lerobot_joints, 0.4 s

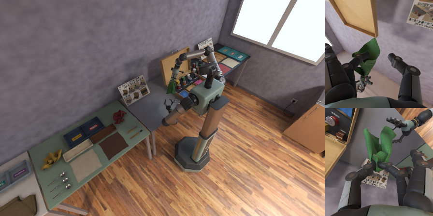R joints 126 21 -107 100 -70 24 41, 545 -39 482, 16 14 -98, -65 76 0, 0, tips 0 -12 144, 23 77 145, 0 4 142, -23 78 145. L joints 24 28 -99 74 77 13 -38, 519 64 182, 84 -45 31, 47 88 0, 44, tips 0 32 145, 23 -103 129, 0 -30 147, -23 -102 129. Torso joints 893. Base. Camera -487 985 1618, 50 -41 -76, -64 -77 -1
{"right_j1.pos": 126.0, "right_j2.pos": 21.2, "right_j3.pos": -107.3, "right_j4.pos": 100.3, "right_j5.pos": -70.0, "right_j6.pos": 24.2, "right_j7.pos": 41.2, "right_grip.pos": 0, "right_thumb_x.pos": 0.0, "right_thumb_y.pos": -12.3, "right_thumb_z.pos": 143.9, "right_index_x.pos": 23.0, "right_index_y.pos": 77.4, "right_index_z.pos": 145.1, "right_middle_x.pos": 0.0, "right_middle_y.pos": 3.6, "right_middle_z.pos": 142.0, "right_ring_x.pos": -23.0, "right_ring_y.pos": 77.5, "right_ring_z.pos": 145.4, "left_j1.pos": 24.1, "left_j2.pos": 27.6, "left_j3.pos": -99.2, "left_j4.pos": 73.5, "left_j5.pos": 76.9, "left_j6.pos": 13.2, "left_j7.pos": -38.3, "left_grip.pos": 35, "left_thumb_x.pos": 0.0, "left_thumb_y.pos": 31.6, "left_thumb_z.pos": 145.1, "left_index_x.pos": 23.0, "left_index_y.pos": -102.7, "left_index_z.pos": 129.1, "left_middle_x.pos": 0.0, "left_middle_y.pos": -29.8, "left_middle_z.pos": 146.6, "left_ring_x.pos": -23.0, "left_ring_y.pos": -102.3, "left_ring_z.pos": 129.1, "t1.pos": 892.8, "forward.pos": 0.0, "left.pos": 0.0, "turn_left.pos": 0.0}

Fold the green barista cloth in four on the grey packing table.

{"right_j1.pos": 126.0, "right_j2.pos": 21.2, "right_j3.pos": -107.3, "right_j4.pos": 100.3, "right_j5.pos": -70.0, "right_j6.pos": 24.1, "right_j7.pos": 41.1, "right_grip.pos": 0, "right_thumb_x.pos": 0.0, "right_thumb_y.pos": 5.3, "right_thumb_z.pos": 135.4, "right_index_x.pos": 23.0, "right_index_y.pos": 77.1, "right_index_z.pos": 145.3, "right_middle_x.pos": 0.0, "right_middle_y.pos": -16.6, "right_middle_z.pos": 130.8, "right_ring_x.pos": -23.0, "right_ring_y.pos": 77.2, "right_ring_z.pos": 145.5, "left_j1.pos": 21.7, "left_j2.pos": 24.8, "left_j3.pos": -95.6, "left_j4.pos": 69.7, "left_j5.pos": 77.2, "left_j6.pos": 16.0, "left_j7.pos": -37.5, "left_grip.pos": 35, "left_thumb_x.pos": 0.0, "left_thumb_y.pos": 31.2, "left_thumb_z.pos": 145.1, "left_index_x.pos": 23.0, "left_index_y.pos": -102.8, "left_index_z.pos": 129.2, "left_middle_x.pos": 0.0, "left_middle_y.pos": -30.0, "left_middle_z.pos": 146.6, "left_ring_x.pos": -23.0, "left_ring_y.pos": -102.6, "left_ring_z.pos": 128.8, "t1.pos": 893.1, "forward.pos": 0.0, "left.pos": 0.1, "turn_left.pos": 0.0}
